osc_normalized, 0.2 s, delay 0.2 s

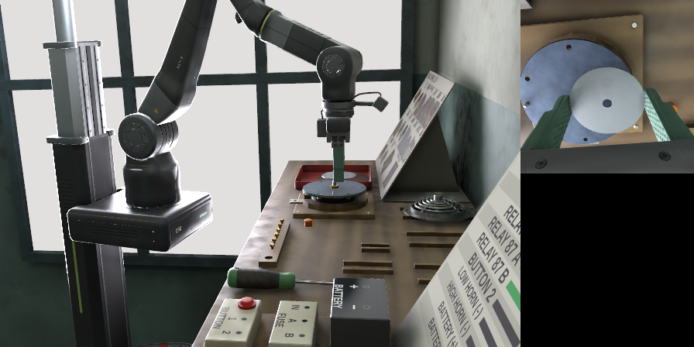R 584 -82 91, 0 0 -100, 23 -97 0, 71. Base. Camera 893 -1253 378, -38 90 -23, 92 38 -4

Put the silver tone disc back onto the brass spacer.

[-0.007, 0.014, -0.027, -0.008, -0.003, -0.001, -0.16, 0.000, 0.000, 0.000]
